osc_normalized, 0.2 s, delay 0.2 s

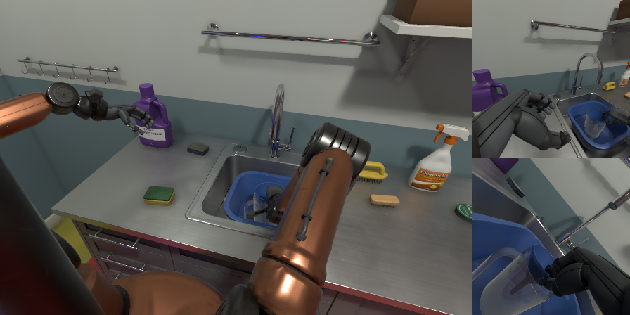R 587 -126 905, 40 9 -91, 89 19 41, 0, tips 13 31 104, 18 43 106, 4 43 104, -10 48 102. L 493 264 1201, 0 -77 -64, -100 -1 1, 45, tips 12 -10 104, 18 -68 105, 3 -68 105, -11 -68 102. Camera -73 -175 1567, 78 21 -58, 27 -96 1

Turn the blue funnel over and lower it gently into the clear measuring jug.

[-0.004, -0.001, 0.062, 0.000, 0.000, 0.000, 0.78, -0.001, -0.033, 0.002, 0.001, 0.029, 0.000, 0.000, 0.031, 0.001, 0.000, 0.026, 0.001, 0.000, 0.000, 0.000, 0.000, 0.000, 0.000, -0.10, 0.000, 0.000, 0.000, 0.000, 0.000, 0.000, 0.000, 0.000, 0.000, 0.000, 0.000, 0.000]
